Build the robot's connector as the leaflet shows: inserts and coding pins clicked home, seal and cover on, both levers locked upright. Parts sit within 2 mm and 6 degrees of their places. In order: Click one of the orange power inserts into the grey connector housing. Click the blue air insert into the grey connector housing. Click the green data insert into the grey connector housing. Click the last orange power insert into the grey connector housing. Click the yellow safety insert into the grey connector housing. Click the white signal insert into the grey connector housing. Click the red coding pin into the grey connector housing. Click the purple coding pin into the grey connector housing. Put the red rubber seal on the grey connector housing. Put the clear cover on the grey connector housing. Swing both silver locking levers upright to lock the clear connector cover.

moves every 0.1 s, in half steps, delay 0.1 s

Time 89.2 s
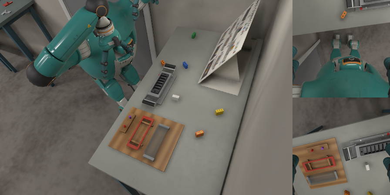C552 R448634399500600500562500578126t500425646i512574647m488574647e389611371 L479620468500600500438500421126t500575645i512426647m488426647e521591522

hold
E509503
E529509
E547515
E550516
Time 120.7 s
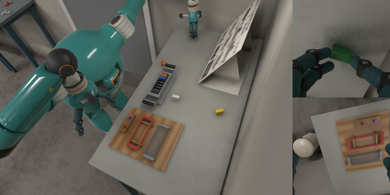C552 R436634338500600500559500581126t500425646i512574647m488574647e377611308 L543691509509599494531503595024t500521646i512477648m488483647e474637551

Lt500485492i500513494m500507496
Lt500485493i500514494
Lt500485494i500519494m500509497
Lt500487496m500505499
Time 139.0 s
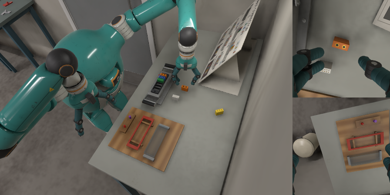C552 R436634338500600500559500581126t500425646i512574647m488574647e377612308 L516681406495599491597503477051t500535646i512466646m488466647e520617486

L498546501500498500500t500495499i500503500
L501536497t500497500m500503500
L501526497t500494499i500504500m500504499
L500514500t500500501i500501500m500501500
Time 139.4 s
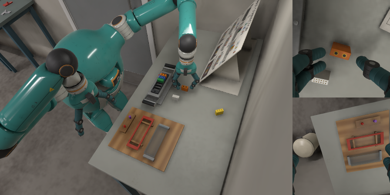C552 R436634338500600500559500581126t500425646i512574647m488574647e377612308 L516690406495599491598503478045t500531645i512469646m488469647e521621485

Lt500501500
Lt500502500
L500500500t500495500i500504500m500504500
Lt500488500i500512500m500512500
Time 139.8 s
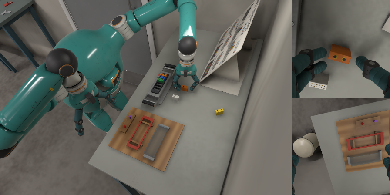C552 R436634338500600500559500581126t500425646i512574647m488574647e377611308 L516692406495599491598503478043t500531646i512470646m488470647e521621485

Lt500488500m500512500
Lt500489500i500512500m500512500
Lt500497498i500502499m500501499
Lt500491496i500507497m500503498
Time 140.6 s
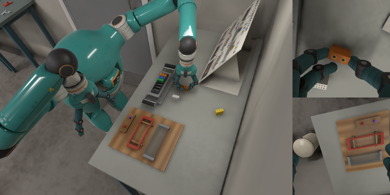C552 R436634338500600500559500581126t500425646i512574647m488574647e377612308 L516692406495599491598503478019t500518644i512475647m488488643e521621485

hold
L500490500i500520494
L500480500
L500472500
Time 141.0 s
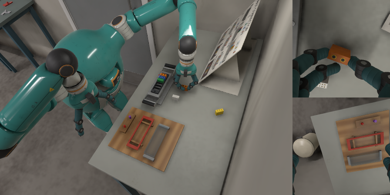C552 R436634338500600500559500581126t500425646i512574647m488574647e377612308 L516691406495599490598503478017t500517644i512475647m488492643e521621485

L499470503
L500480500
L500492500
hold
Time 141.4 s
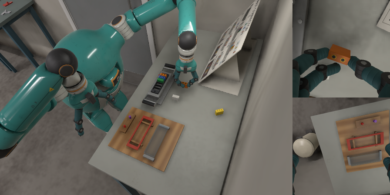C552 R435634338500600500559500581126t500425646i512574647m488574647e377611308 L516686406495599491598503478017t500517644i512475647m488492643e521619486

hold
L479490501503500497500
L456478503509500495500
L434466505512498493500
L420462508515498490500e485458465
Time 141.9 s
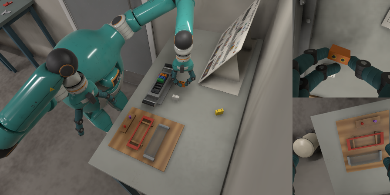C552 R436634338500600500559500581126t500425646i512574647m488574647e377612308 L512683406497600493598501478017t500517644i512475647m488492643e520617484

L414468510517498489500t500488496i500521493e483454455
L414478510517498489500e482462447
L426488508514500493500e483468449
L443502508513500495500
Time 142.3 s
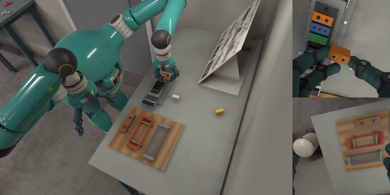C552 R436634338500600500559500581126t500425646i512574647m488574647e377611308 L494676408505600505598496480017t500518644i512476647m488492643e517608475

L463508503507500495500
L480522503504500499500
L492518501
L498512501
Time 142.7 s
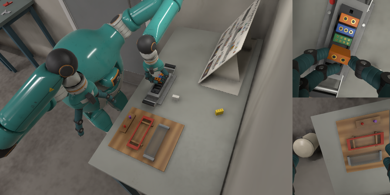C552 R436634338500600500559500581126t500425646i512574647m488574647e377611308 L485679410509599512598494480017t500518644i512476647m488492643e515606467

hold
hold
L501500497
hold
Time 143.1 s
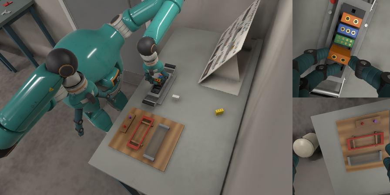C552 R436634338500600500559500581126t500425646i512574647m488574647e377611308 L485680410508599511598494480017t500518644i512476647m488492643e515607467

hold
L501502502501500497500
L503504501500500494500
L502508499
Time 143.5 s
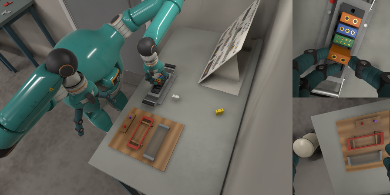C552 R436634338500600500559500581126t500425646i512574647m488574647e377611308 L485680410510599512598493479017t500518644i512476647m488492643e515607466

L502510499
L502510499
L500506500
L495502498
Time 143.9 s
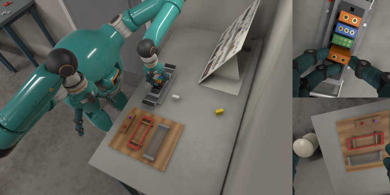C552 R436634338500600500559500581126t500425646i512574647m488574647e377611308 L485682409511599511598491480017t500518644i512476647m488492643e515607466

L492500496
L495500498497500503500
L500502500495500508500
L503504503490498512500
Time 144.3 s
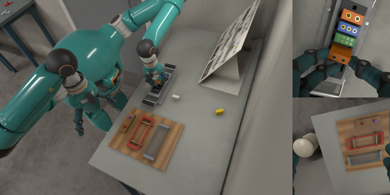C552 R436634338500600500559500581126t500425646i512574647m488574647e377611308 L485682409508599510598494480017t500518645i512476647m488492643e516608467

L507504506485498518500
L509508507480498522500i500521492m500501500
L511512507481498524500
L508512505487500516500
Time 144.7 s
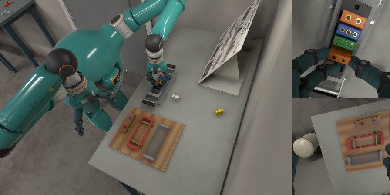C552 R436634338500600500559500581126t500425646i512574647m488574647e377611308 L486683410496600499598504481017t500518645i512476647m488492643e518611476

L504516500
L501514497
L501512497t500488496i500520494
hold
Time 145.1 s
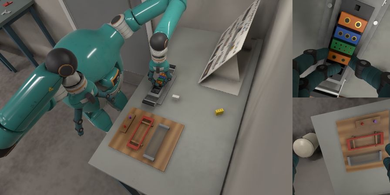C552 R435634338500600500559500581126t500425646i512574647m488574647e377611308 L486685411491599494598508481016t500518645i512476646m488493643e519615482

hold
L501504497
L501496497
L499494498500500500500
Li500523492
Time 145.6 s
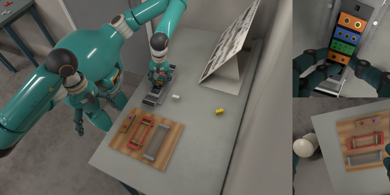C552 R436634338500600500559500581126t500425646i512574647m488574647e377611308 L486685411490599495598508481016t500517645i512475647m488493643e519615482

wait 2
Lt500493498i500512497
Lt500499500i500499500
Lt500501500i500498500m500498500
Lt500503500i500497500m500497501
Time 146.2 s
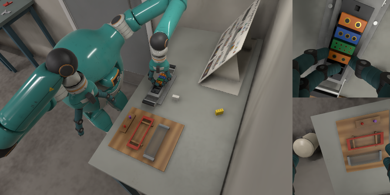C552 R436634338500600500559500581126t500425646i512574647m488574647e377611308 L486685411490599495598508481017t500518645i512475647m488493643e519615482

Lt500504499i500497499m500495500
Lt500509500i500493500m500487502
Lt500511500i500491500m500482503
Li500495500m500483503
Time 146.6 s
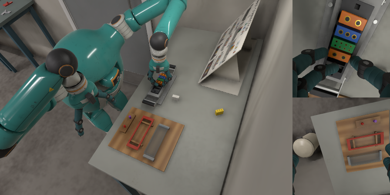C552 R436634338500600500559500581126t500425646i512574647m488574647e377611308 L486684410490599495598508481030t500525645i512470647m488485644e519615482

Li500501499m500488502
hold
L502484499
L505454496m500498500
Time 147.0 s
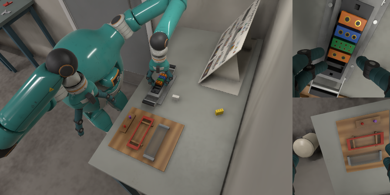C552 R436634338500600500559500581126t500425646i512574647m488574647e377611308 L486684410490599495598508481045t500532645i512468646m488471646e519614482

L519438487500496500500t500503500i500498500m500496500e488474502
L538440475501490497500
L561458463501482497500t500503500
L579480449499476498500
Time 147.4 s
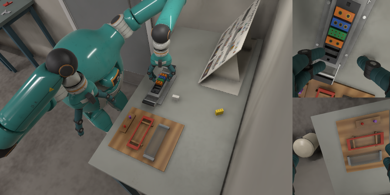C552 R435634338500600500559500581126t500425646i512574647m488574647e377611308 L492672407492600494599507486049t500534645i512467646m488467646e517610481

L590498443499474498500
L593500440499474496500
L592500438499474496500e500504449
L592498438499474496500
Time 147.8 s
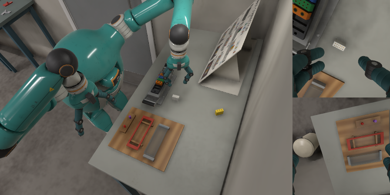C552 R436634338500600500559500581126t500425646i512574647m488574647e377611308 L512670394494600493600506505051t500535645i512467646m488467646e518612471

L594496437498472494500
L595500439498472494500
L593502440498474494500
L592504438497474497500
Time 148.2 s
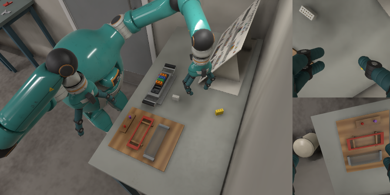C552 R436634338500600500559500581126t500425646i512574647m488574647e377611308 L530670382497600491597505523051t500535645i512467646m488467646e518614461

L581510442497476497500
L562526456499482496500
L540538470499488496500
L522546485499494496500
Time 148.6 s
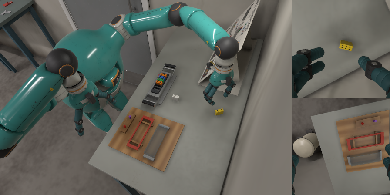C552 R436634338500600500559500581126t500425646i512574647m488574647e377611308 L547673371500600490592504539051t500535645i512467646m488467646e515621444

L509540495
L502528499
L502514499
hold
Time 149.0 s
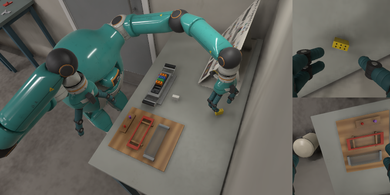C552 R436634338500600500559500581126t500425646i512574647m488574647e377611308 L550681369501599490591503542051t500535645i512467646m488467646e515625441

hold
hold
L499520498500496500500
L498542494500494500500t500496500i500503500m500503500
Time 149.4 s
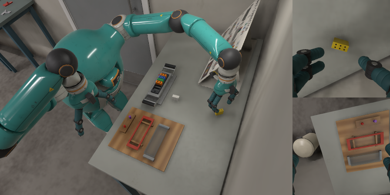C552 R436634338500600500559500581126t500425646i512574647m488574647e377611308 L550682369502599490591503542051t500535645i512467646m488467646e515625441

L500546496
L501536497t500497500
L499524498t500495499i500504500m500504500
L498514501t500489498i500509499m500509499
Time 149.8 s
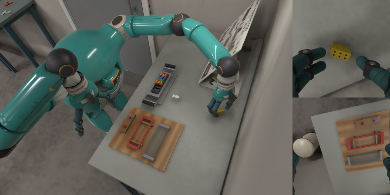C552 R436634338500600500559500581126t500425646i512574647m488574647e377611308 L550691368502599490590503544045t500532645i512469646m488469646e516629441

Lt500500501i500501500m500500501
L500502500t500503501
Li500496501m500496501
Lt500491500i500508501m500509500
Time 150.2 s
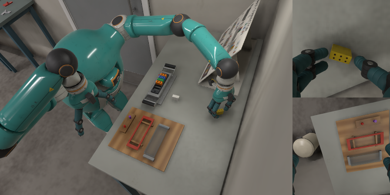C552 R436634338500600500559500581126t500425646i512574647m488574647e377611308 L550692368502599490590503544042t500530646i512471646m488471647e516630441

Lt500488500i500511501m500513500
Lt500488500i500512500m500513500
Lt500498499i500503499m500502499
Lt500493497i500507497m500503498
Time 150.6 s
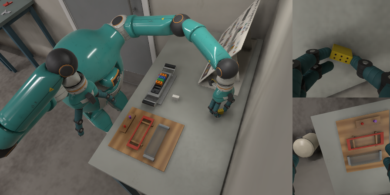C552 R436634338500600500559500581126t500425646i512574647m488574647e377611308 L550692368502599490590503544024t500521646i512478648m488482647e516630441

Lt500486494i500512495m500507496
Lt500483493i500514495m500510496
Lt500485494i500515495
Lt500486495i500519494m500505499
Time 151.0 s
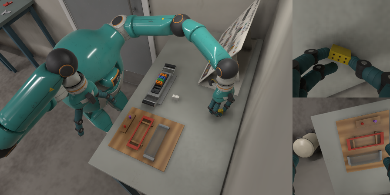C552 R436634338500600500559500581126t500425646i512574647m488574647e377611308 L550692368502599490590503544018t500518644i512476647m488490643e516630441

Lt500488496
L500494500i500521494m500502500
L500486500
L500476500t500487495i500521493
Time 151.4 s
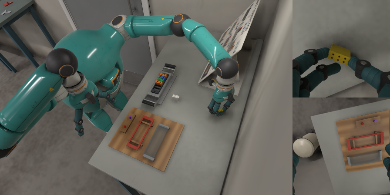C552 R436634338500600500559500581126t500425646i512574647m488574647e377611308 L550691368502599490590503544016t500518644i512476647m488492643e516630441

L499468498
L500474500
L500488500
hold
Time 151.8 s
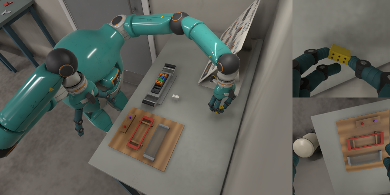C552 R435634338500600500559500581126t500425646i512574647m488574647e377611308 L550686368502599490590503544016t500518644i512476647m488493643e515628441

hold
hold
L477496513502506499500
L452490526503512497500e512466545
L431486538507518495500e511456558
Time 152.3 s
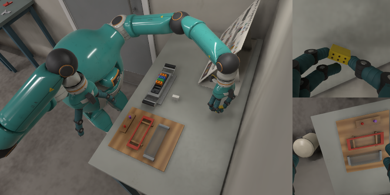C552 R436634338500600500559500581126t500425646i512574647m488574647e377611308 L548685369502600490591502542016t500518644i512476647m488493643e516627442

L417486546509522495500e506458557
L412490550509524497500
L414480549509524497500
L412484550510524498500
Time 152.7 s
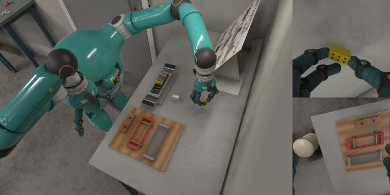C552 R436634338500600500559500581126t500425646i512574647m488574647e377611308 L531682378505600495596496528016t500518644i512476647m488493643e518617455

L410486550510526498500
L410486550512526498500
L409484549512524498500e489470517
L409486549510524498500e487470511
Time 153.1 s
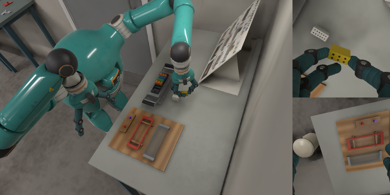C552 R436634338500600500559500581126t500425646i512574647m488574647e377611308 L512679389508600501599492509016t500518644i512476647m488493643e517612462

L412490550511524500500e488474509
L417492548511524500500
L424492543511520500500
L442494532508516499500
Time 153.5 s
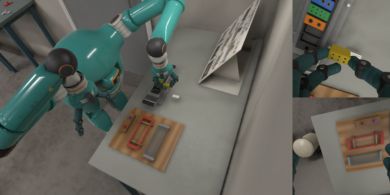C552 R436634338500600500559500581126t500425646i512574647m488574647e377611308 L492677400510599507599491490016t500518644i512476647m488493643e514605464

L461500521506510500500t500487496i500522492m500501500
L478512510503506501500
L491520503
L498518501
